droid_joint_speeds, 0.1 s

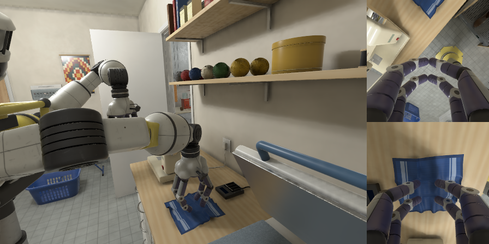R joints 101 4 -114 62 -68 75 36, 826 -13 40, 0 0 -100, -96 -30 0, 42, tips 29 -34 235, 29 34 234, -29 34 235, -29 -34 235. L joints 136 36 -114 117 -55 79 -54, 518 196 301, 0 0 -100, -57 -82 0, 0, tips 29 14 232, 29 -10 232, -29 -12 232, -29 12 232. Torso joints 582. Camera 713 -764 592, 12 97 -21, 99 -13 -6

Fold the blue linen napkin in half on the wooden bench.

[-0.05, -0.01, -0.02, -0.01, -0.03, -0.04, 0.00, 0.79, 0.000, 0.000, 0.000, 0.000, 0.000, 0.000, 0.000, 0.000, 0.000, 0.000, 0.000, 0.000, 0.00, -0.01, 0.00, -0.01, 0.00, 0.00, 0.00, 1.00, 0.000, -0.056, -0.031, 0.000, 0.075, -0.048, 0.000, 0.080, -0.046, 0.000, -0.078, -0.048, 0.000]
